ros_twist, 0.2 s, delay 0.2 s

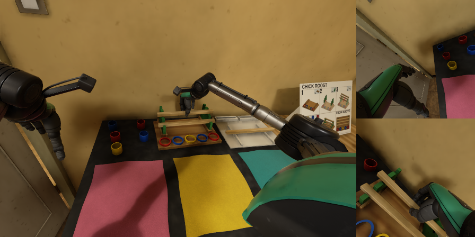R 596 -501 904, 0 -7 -100, 97 -25 2, 11, tips 15 33 125, 21 60 125, 4 58 125, -12 56 122, -28 56 109. L 538 -14 1006, 0 0 -100, -100 0 0, 96, tips 15 12 123, 21 -106 124, 4 -106 125, -13 -107 122, -28 -104 102. Base. Head -38 28. Camera 134 -56 1300, 62 -54 -56, -61 -79 9

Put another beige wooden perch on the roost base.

right_twist: {linear: {x: -0.002, y: -0.002, z: -0.014}, angular: {x: 0.00, y: 0.00, z: 0.00}}
right_gripper: {position: 0.000}
right_thumb: {thumb_x: 0.000, thumb_y: 0.000, thumb_z: 0.000}
right_index: {index_x: 0.000, index_y: 0.000, index_z: 0.000}
right_middle: {middle_x: 0.000, middle_y: 0.000, middle_z: 0.000}
right_ring: {ring_x: 0.000, ring_y: 0.000, ring_z: 0.000}
right_little: {little_x: 0.000, little_y: 0.000, little_z: 0.000}
left_twist: {linear: {x: 0.000, y: 0.000, z: 0.000}, angular: {x: 0.00, y: 0.00, z: 0.00}}
left_gripper: {position: 0.096}
left_thumb: {thumb_x: 0.000, thumb_y: 0.000, thumb_z: 0.000}
left_index: {index_x: 0.000, index_y: 0.000, index_z: 0.000}
left_middle: {middle_x: 0.000, middle_y: 0.000, middle_z: 0.000}
left_ring: {ring_x: 0.000, ring_y: 0.000, ring_z: 0.000}
left_little: {little_x: 0.000, little_y: 0.000, little_z: 0.000}
cmd_vel: {linear: {x: 0.000, y: 0.000}, angular: {z: 0.00}}
head: {pan: 0.00, tilt: 0.00}
